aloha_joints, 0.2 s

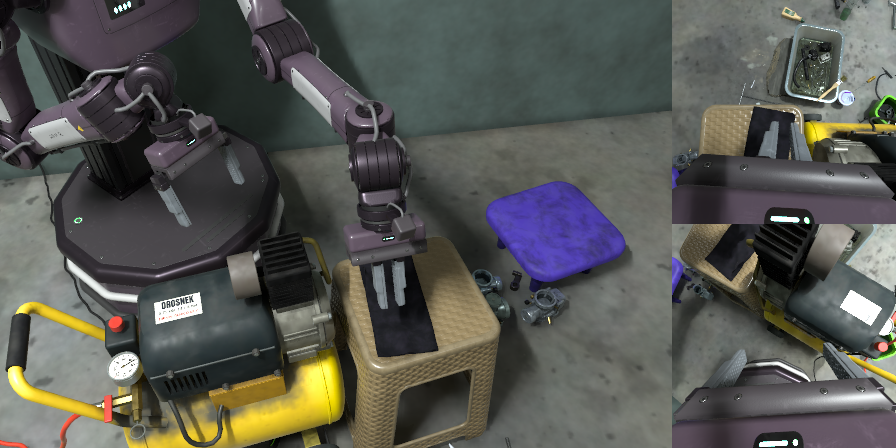R joints -19 0 -16 141 -38 -106 49, 345 -113 526, 34 0 -94, 0 -100 0, 110. L joints 42 -13 -17 53 -27 -68 9, 669 -64 466, 35 -29 -89, -63 -77 0, 16. Torso joints 342. Camera 936 -498 1187, -44 51 -74, 78 62 -3
[0.725, -0.223, -0.290, 0.926, -0.473, -1.183, 0.164, 0.14, -0.336, 0.002, -0.275, 2.459, -0.667, -1.854, 0.863, 1.00, 0.342]

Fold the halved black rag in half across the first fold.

[0.732, -0.204, -0.238, 0.916, -0.623, -1.218, 0.057, 0.18, -0.335, 0.001, -0.276, 2.459, -0.667, -1.855, 0.863, 1.00, 0.342]
